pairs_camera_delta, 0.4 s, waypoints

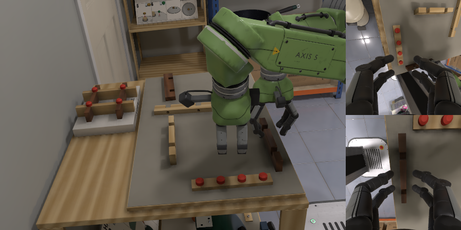R 252 33 889, 11 84 53, -99 9 5, 37, tips 18 -27 146, 18 27 146, -18 27 146, -18 -27 146. L 119 41 700, 14 59 79, 7 -80 59, 40, tips 18 28 146, 18 -28 147, -18 -28 147, -18 27 147. Base. Camera 606, -11 -84 -53

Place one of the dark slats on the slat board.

R: position x=+2 y=+22 z=+13 rotation rx=+0.1 ry=+0.1 rz=-0.2 grip=+1 thumb thumb_x=+0 thumb_y=+0 thumb_z=+0 index index_x=+0 index_y=-1 index_z=+0 middle middle_x=+0 middle_y=-1 middle_z=+0 ring ring_x=+0 ring_y=+1 ring_z=+0 | L: position x=+0 y=+0 z=+0 grip=+1 thumb thumb_x=+0 thumb_y=+0 thumb_z=+0 index index_x=+0 index_y=+0 index_z=+0 middle middle_x=+0 middle_y=+0 middle_z=+0 ring ring_x=+0 ring_y=+0 ring_z=+0 | base forward=+0 left=+0 turn_left=+0.0
